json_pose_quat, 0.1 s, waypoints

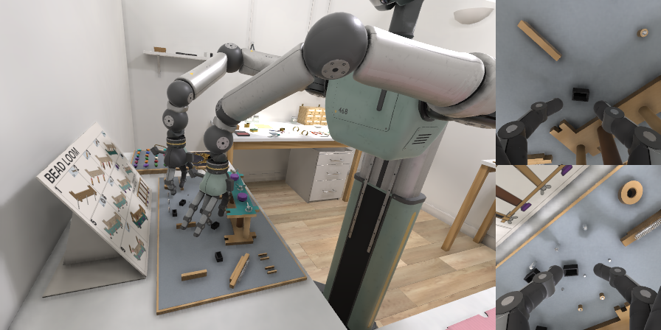R 592 -280 67, -1 1 -100, -63 -77 0, 36, tips 0 -28 145, 23 103 129, 0 26 146, -23 103 129. L 518 -93 54, 0 0 -100, -84 -54 0, 36, tips 0 28 145, 23 -102 129, 0 -26 147, -23 -102 129. Camera 720 466 456, -43 -82 -37, -90 43 9
{"right": {"position": [0.592, -0.280, 0.067], "rotation": [0.002, -0.942, 0.336, 0.004], "gripper": 0.036, "thumb": [0.000, -0.028, 0.145], "index": [0.023, 0.103, 0.129], "middle": [0.000, 0.026, 0.146], "ring": [-0.023, 0.103, 0.129]}, "left": {"position": [0.518, -0.093, 0.054], "rotation": [0.001, -0.876, 0.482, 0.001], "gripper": 0.036, "thumb": [0.000, 0.028, 0.145], "index": [0.023, -0.102, 0.129], "middle": [0.000, -0.026, 0.147], "ring": [-0.023, -0.102, 0.129]}}

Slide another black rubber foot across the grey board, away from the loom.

{"right": {"position": [0.591, -0.282, 0.066], "rotation": [0.002, -0.944, 0.330, 0.004], "thumb": [0.000, -0.026, 0.145], "index": [0.023, 0.102, 0.129], "ring": [-0.023, 0.102, 0.130]}, "left": {"position": [0.517, -0.095, 0.053], "rotation": [-0.001, -0.873, 0.487, 0.002], "index": [0.023, -0.101, 0.130], "middle": [0.000, -0.025, 0.147], "ring": [-0.023, -0.103, 0.129]}}
